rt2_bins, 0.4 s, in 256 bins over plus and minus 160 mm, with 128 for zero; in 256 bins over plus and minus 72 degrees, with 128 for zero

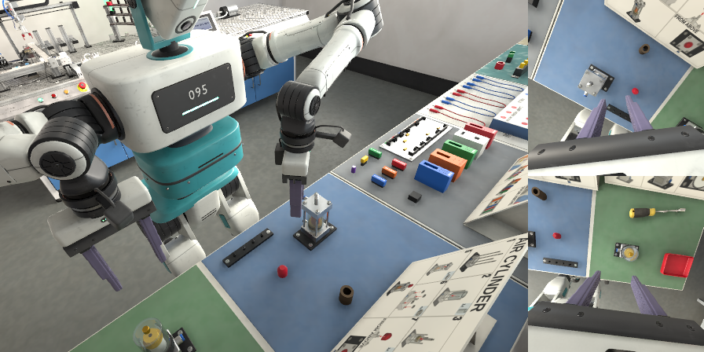R 305 -288 234, 0 0 -100, -8 -100 0, 71. L 382 57 183, -1 0 -100, 56 -83 -1, 46. Base. Camera 696 -318 684, -57 51 -65, 71 70 -7

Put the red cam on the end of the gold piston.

0 128 128 128 128 128 128 113 140 75 85 128 128 173 164 128 128 128
